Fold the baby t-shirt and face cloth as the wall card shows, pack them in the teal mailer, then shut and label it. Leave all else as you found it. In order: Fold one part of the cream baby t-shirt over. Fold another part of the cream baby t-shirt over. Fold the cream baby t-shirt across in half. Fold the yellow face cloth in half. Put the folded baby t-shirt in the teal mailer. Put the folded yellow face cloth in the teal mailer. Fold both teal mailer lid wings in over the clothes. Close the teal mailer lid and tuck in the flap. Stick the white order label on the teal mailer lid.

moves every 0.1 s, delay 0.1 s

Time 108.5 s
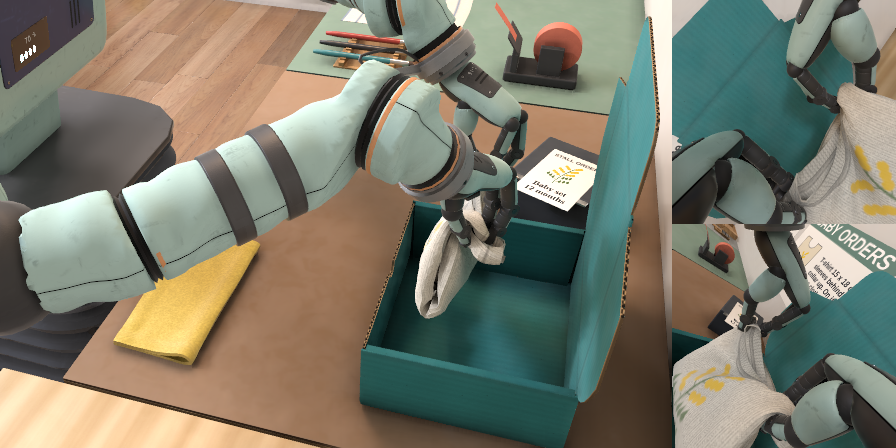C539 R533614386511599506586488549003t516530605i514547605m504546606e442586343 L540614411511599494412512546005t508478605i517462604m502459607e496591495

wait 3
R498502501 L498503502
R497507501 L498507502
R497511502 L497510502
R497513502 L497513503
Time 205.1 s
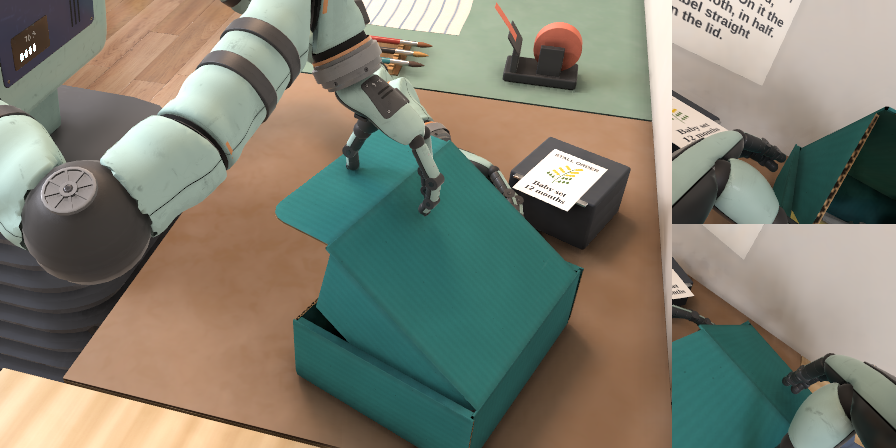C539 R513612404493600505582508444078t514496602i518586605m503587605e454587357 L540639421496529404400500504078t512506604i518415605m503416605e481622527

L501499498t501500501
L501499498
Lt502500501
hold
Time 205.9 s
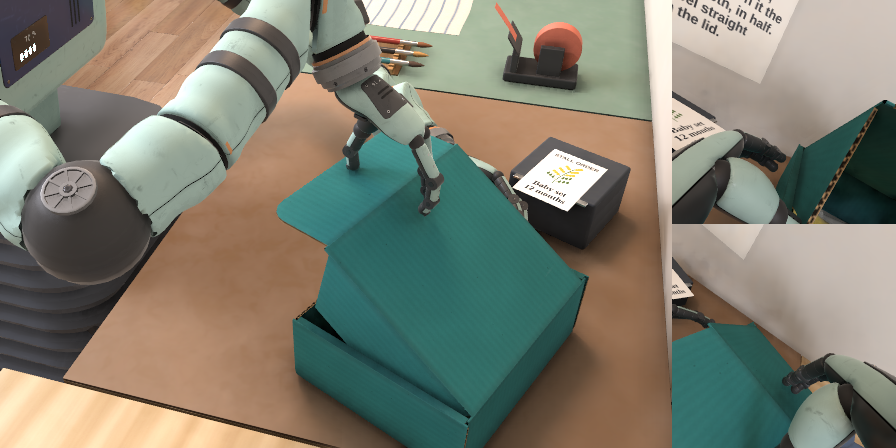C539 R513612404493600505582508444078t514496602i518586605m503587605e454587357 L541639420496529404400500504079t513507604i518415605m503416605e481622525

hold
hold
Lt500499500
Lt500499500
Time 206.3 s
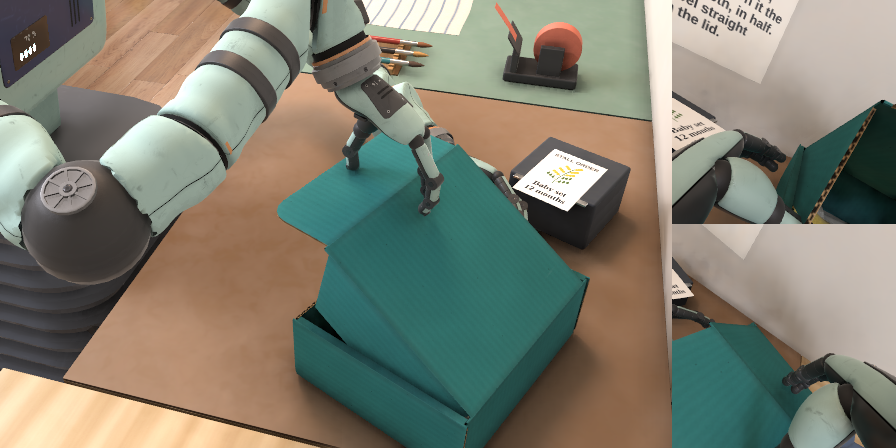C539 R513612404493600505582508444078t514496602i518586605m503587605e454587357 L541639420496529404400500504078t513506604i518415605m503416605e481622525

Lt500499499
Lt500501500
Lt499502500
Lt498502500
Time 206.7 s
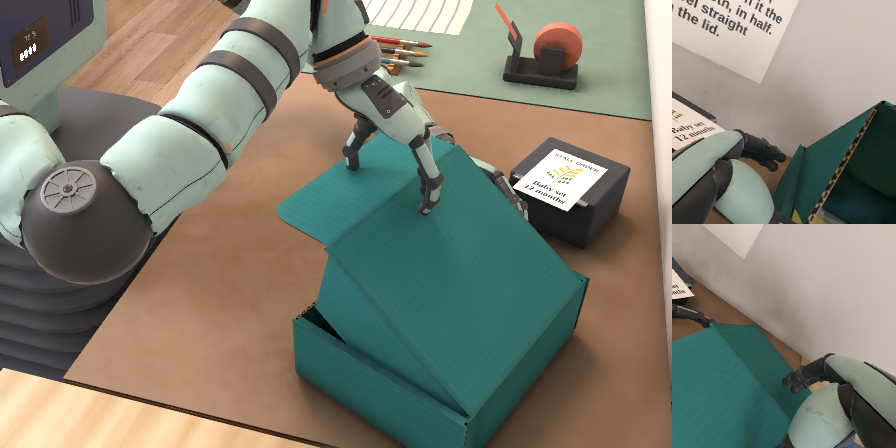C539 R513612404493600505582508444078t514496602i518586605m503587605e454587357 L541639420496529404400500504077t514505604i518415605m503416605e481622525

Lt500501500
hold
hold
hold
hold
Lt499500500
hold
hold
Rt500500501
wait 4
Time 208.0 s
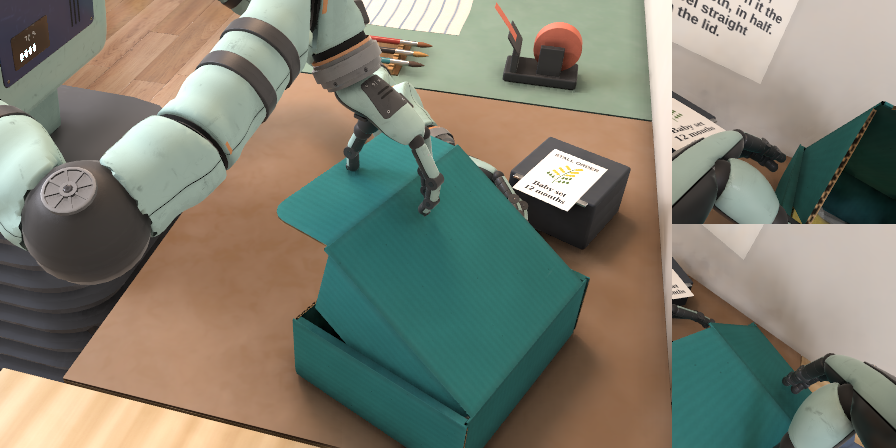C539 R513612404493600505582508444078t514496603i518586605m503587605e454587357 L541639420496529404400500504078t512506604i518415605m503416605e481622525

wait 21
Rt501499499
hold
R499498500
R499498499500501500500
R498500500499502498500
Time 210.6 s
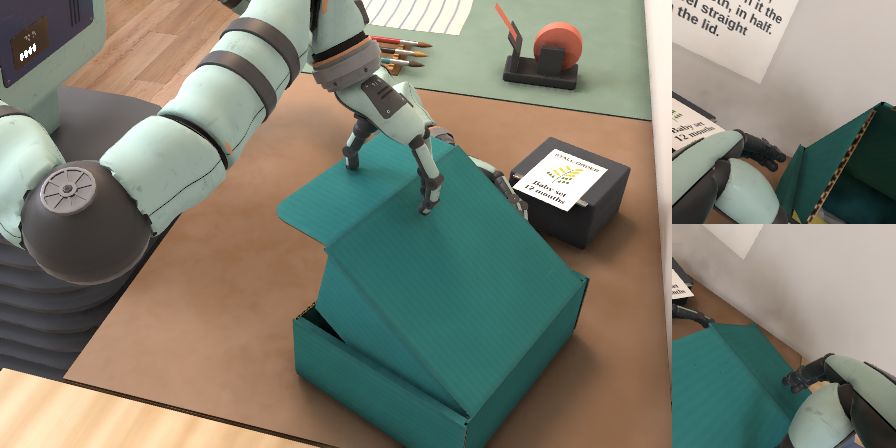C539 R513612404493600505582508444079t514495602i518586605m503587605e454587357 L541639420496529404400500504078t512506604i518415605m503416605e481622525

R498502501497502496500
R498504501496502495500
R499505501496503495500 Lt501500500
R499505500496503496500
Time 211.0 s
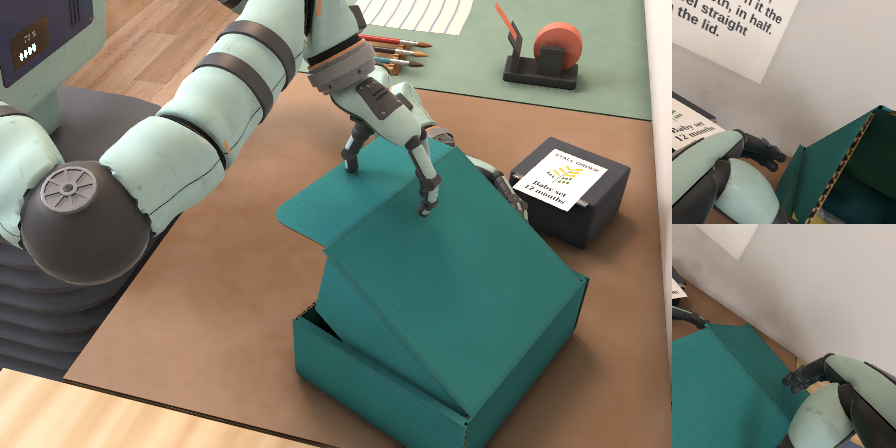C539 R513613404498600502581502441080t514494602i518586605m503587605e454588357 L541639420496529404400500504078t512506604i518415605m503416605e481622525

R499505500497502496500
R500504500497501496500
R500504499497501496500
R499504499498501497500
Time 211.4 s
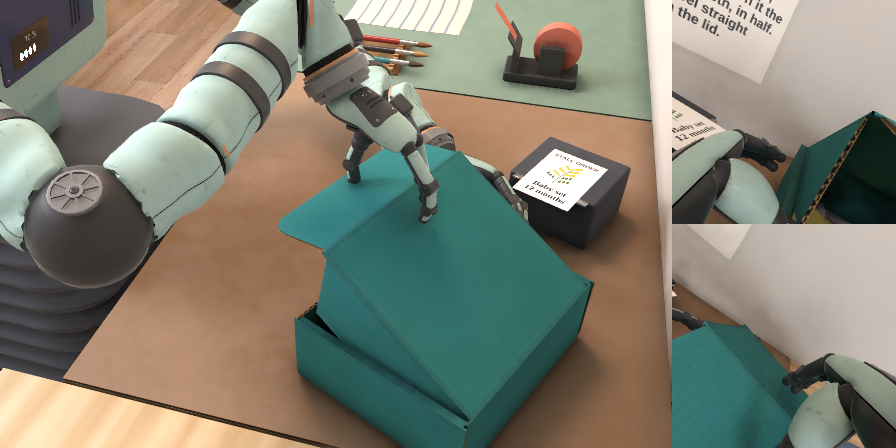C539 R513615403504600497579495439080t514494602i518586605m503587605e454589357 L541639420496529404400500504078t512506604i518415605m503416605e481622525

R500502499498500498500t499502500
R500500500
hold
Rt499501501
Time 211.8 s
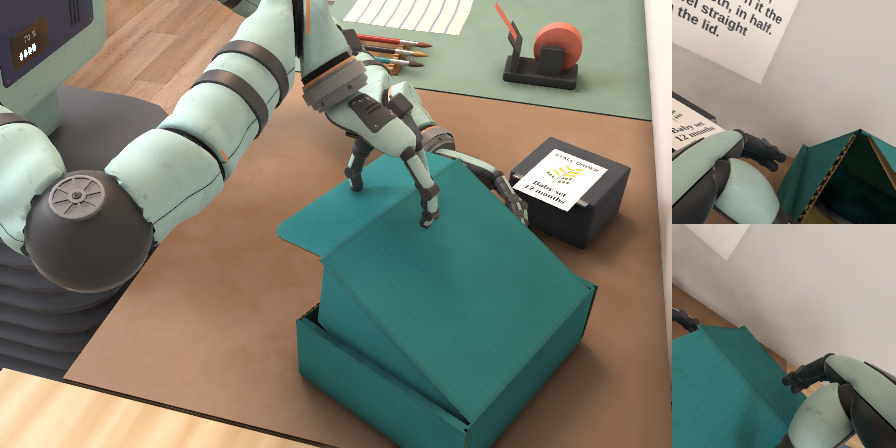C539 R514617403507600494578491439080t514494602i518586605m503587605e453590357 L541639420496529404400500504078t513506604i518415605m503416605e481622525

hold
hold
hold
hold
